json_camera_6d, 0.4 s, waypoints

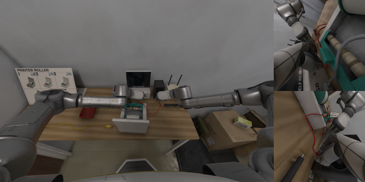R 184 66 779, -1 20 98, -100 1 -2, 0, tips 17 39 134, 17 60 136, 7 48 68, -11 46 60. L 15 64 774, 0 23 97, -100 -1 0, 0, tips 18 -44 134, 19 -54 135, 7 -47 70, -11 -44 62. Base. Head -3 48. Camera 1521, 0 -67 -75
{"right": {"position": [0.184, 0.066, 0.779], "rotation": [0.016, 0.979, -0.204, -1.000, 0.013, -0.016], "gripper": 0.000, "thumb": [0.017, 0.039, 0.134], "index": [0.017, 0.060, 0.136], "middle": [0.007, 0.048, 0.068], "ring": [-0.011, 0.046, 0.060]}, "left": {"position": [0.015, 0.064, 0.774], "rotation": [-0.006, 0.974, -0.228, -1.000, -0.005, 0.003], "gripper": 0.000, "thumb": [0.018, -0.044, 0.134], "index": [0.019, -0.054, 0.135], "middle": [0.007, -0.047, 0.070], "ring": [-0.011, -0.044, 0.062]}, "base": [0.000, 0.000, 0.000], "head": [-0.052, 0.838]}

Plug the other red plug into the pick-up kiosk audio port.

{"right": {"position": [0.184, 0.065, 0.781], "rotation": [0.016, 0.979, -0.205, -1.000, 0.013, -0.016], "gripper": 0.000, "thumb": [0.021, 0.054, 0.129], "index": [0.020, 0.045, 0.130], "middle": [0.007, 0.048, 0.068], "ring": [-0.011, 0.046, 0.060]}, "left": {"position": [0.015, 0.064, 0.774], "rotation": [-0.006, 0.974, -0.228, -1.000, -0.005, 0.003], "gripper": 0.000, "thumb": [0.019, -0.064, 0.126], "index": [0.021, -0.035, 0.127], "middle": [0.007, -0.048, 0.068], "ring": [-0.011, -0.047, 0.060]}, "base": [0.000, 0.000, 0.000], "head": [-0.053, 0.838]}
